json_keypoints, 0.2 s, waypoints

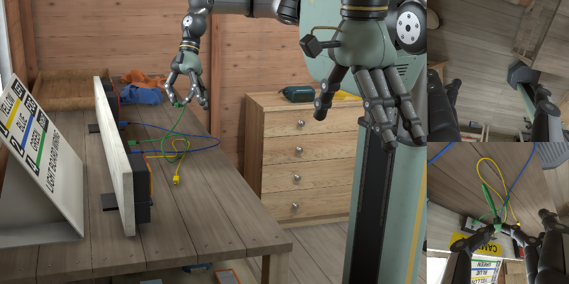R 394 -354 151, 34 34 -88, -69 72 1, 7, tips 0 -13 144, 23 78 145, 0 12 146, -23 84 143. L 435 468 326, 0 0 -100, 0 -100 0, 126, tips 0 76 145, 23 -101 130, 0 -74 147, -23 -101 130. Base. Camera 889 1013 541, -38 -86 -34, -92 40 1
{"right": {"points": [353.1, -394.2, 256.2, 403.5, -363.7, 150.8, 384.7, -343.9, 151.0], "thumb": [0.0, -13.5, 144.3], "index": [23.0, 77.9, 144.9], "middle": [0.0, 11.6, 146.2], "ring": [-23.0, 84.1, 143.1]}, "left": {"points": [434.8, 468.4, 445.7, 434.5, 395.2, 325.8, 434.6, 541.3, 325.6], "thumb": [0.0, 75.5, 145.0], "index": [23.0, -101.3, 130.4], "middle": [0.0, -74.1, 146.5], "ring": [-23.0, -101.3, 130.4]}, "base": [0.0, 0.0, 0.000]}

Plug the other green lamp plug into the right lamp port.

{"right": {"points": [346.0, -430.8, 251.4, 396.2, -403.4, 145.5, 384.1, -387.5, 145.7], "thumb": [0.0, 7.6, 133.8], "index": [23.0, 78.4, 144.6], "middle": [0.0, -21.4, 126.2], "ring": [-23.0, 89.2, 139.6]}, "left": {"points": [434.7, 468.3, 445.6, 434.6, 395.2, 325.7, 434.6, 541.3, 325.6], "thumb": [0.0, 75.7, 144.9], "index": [23.0, -103.0, 128.7], "ring": [-23.0, -103.0, 128.7]}, "base": [0.2, 0.0, 0.000]}
